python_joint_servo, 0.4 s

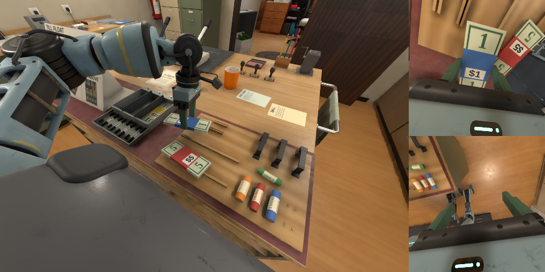R joints 26 127 37 125 138 -91 49, 322 -288 257, 0 0 -100, 0 -100 0, 110. L joints 133 53 -98 105 -72 96 -23, 465 274 75, -19 -4 -98, -95 -26 19, 65. Torso joints 376. Base. Head 32 49. Camera 192 41 395, 56 35 -75, 52 -85 0
right.servo_j([0.456, 2.218, 0.644, 2.183, 2.407, -1.580, 0.855])
right.gripper.move(0.110)
left.servo_j([2.315, 0.931, -1.719, 1.828, -1.255, 1.667, -0.409])
left.gripper.move(0.065)
torso.move(0.376)
base.move(0.000, 0.000, 0.000)
head.move(0.551, 0.850)

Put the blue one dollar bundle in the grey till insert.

right.servo_j([0.444, 2.216, 0.636, 2.194, 2.397, -1.566, 0.858])
left.servo_j([2.318, 1.044, -1.732, 1.820, -1.301, 1.668, -0.275])
left.gripper.move(0.045)
torso.move(0.382)
head.move(0.549, 0.850)
